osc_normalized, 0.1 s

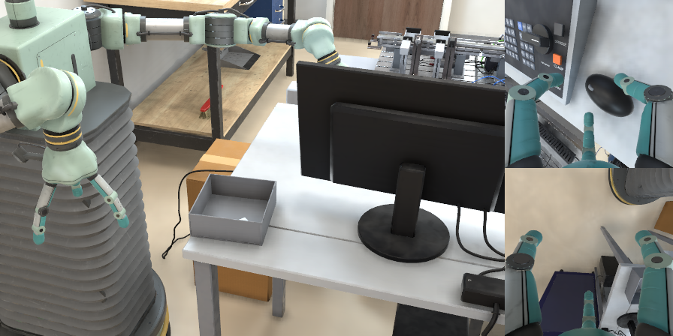R 399 -421 988, 0 1 -100, 42 91 1, 142, tips 0 -82 147, 71 41 147, -71 41 147. L 776 311 882, 51 -13 -85, -63 -73 -26, 85, tips 0 51 147, 44 -25 147, -44 -25 147. Camera 962 -1150 1622, -26 81 -53, 95 31 -1

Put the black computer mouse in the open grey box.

[0.000, 0.000, 0.000, 0.000, 0.000, 0.000, -1.00, 0.000, 0.000, 0.000, 0.000, 0.000, 0.000, 0.000, 0.000, 0.000, 0.000, 0.000, 0.000, 0.000, 0.000, 0.000, -0.21, 0.000, 0.000, 0.000, 0.000, 0.000, 0.000, 0.000, 0.000, 0.000]
